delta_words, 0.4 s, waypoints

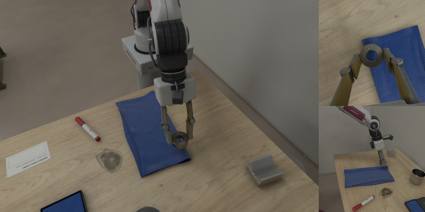R 41 512 343, 9 94 -34, -96 0 -26, 51. Camera 1492, -3 74 67, 100 3 0

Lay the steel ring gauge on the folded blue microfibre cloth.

R left 85 down 16 away 69 tipaway 1 cw 7 close 10
